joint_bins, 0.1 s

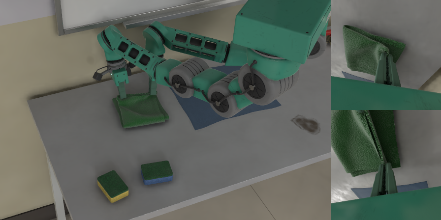R joints -17 -3 49 53 150 121 112, 480 -41 26, -5 20 -98, 70 -69 -18, 4. L joints -19 40 24 23 44 -123 -73, 557 39 38, -20 5 -98, 69 -70 -18, 2. Torso joints 267. Base. Camera -250 1357 1356, 32 -67 -66, -89 -46 3

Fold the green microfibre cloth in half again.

128 129 128 128 128 128 128 0 128 131 125 127 127 130 127 0 128 128 128 128
